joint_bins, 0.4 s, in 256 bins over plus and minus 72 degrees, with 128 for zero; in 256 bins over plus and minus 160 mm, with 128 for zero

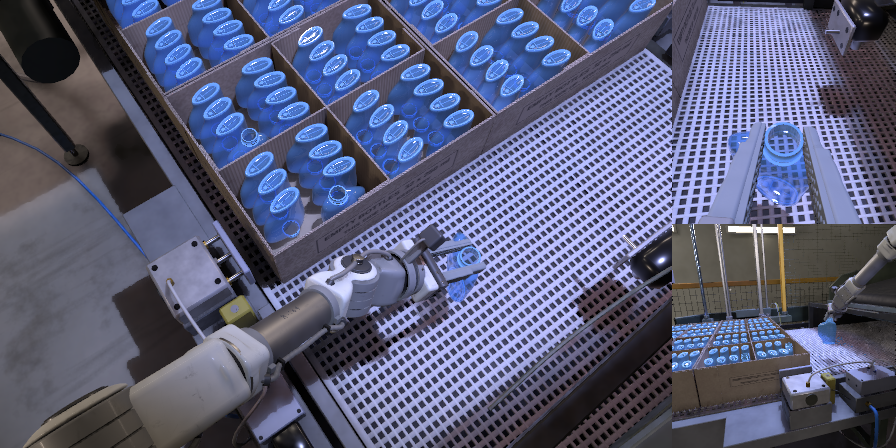R joints 10 64 19 68 -126 19 -63, 838 -30 829, 83 -13 -53, -16 -99 0, 31. Torso joints 204. Camera 511 -175 1622, 22 36 -91, 82 -57 -2

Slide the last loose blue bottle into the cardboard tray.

102 116 127 137 174 176 125 70 128
